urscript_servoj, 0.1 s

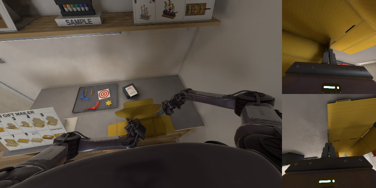R joints 55 53 -97 78 -40 24 21, 424 -208 853, -6 61 -79, -100 -3 5, 2. L joints 32 17 -103 90 55 -92 73, 373 42 857, 48 31 -82, -51 86 3, 2. Torso joints 887. Base. Head -9 54. Camera 127 -13 1587, 57 -9 -82, -15 -99 0
servoj([0.9526, 0.9309, -1.6904, 1.3598, -0.6939, 0.4126, 0.3743]) # right
rq_move(251) # right
servoj([0.5523, 0.2904, -1.7963, 1.5652, 0.9579, -1.5970, 1.2734]) # left
rq_move(250) # left
set_torso([0.887])
set_base([0.000, 0.000, 0.0000])
set_head([-0.1503, 0.9499])

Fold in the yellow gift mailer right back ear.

servoj([0.9272, 0.9676, -1.6746, 1.4111, -0.6710, 0.3855, 0.4038]) # right
rq_move(255) # right
servoj([0.5601, 0.2335, -1.7900, 1.4962, 0.9758, -1.6606, 1.3218]) # left
rq_move(255) # left
set_base([0.000, 0.000, -0.0001])
